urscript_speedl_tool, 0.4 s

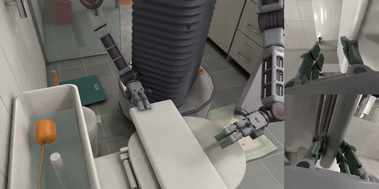R 36 718 684, 33 1 -94, 0 -100 -1, 36. L 314 637 486, -88 5 -48, -10 95 30, 59. Camera 737, 2 68 74, 100 -4 0

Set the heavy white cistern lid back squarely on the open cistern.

speedl(in_tool([0.001, 0.126, 0.010, 0.27, 0.00, -0.01]), a=5) # right
rq_move(255) # right
speedl(in_tool([-0.007, 0.023, 0.021, 0.00, -0.02, -0.01]), a=5) # left
rq_move(121) # left
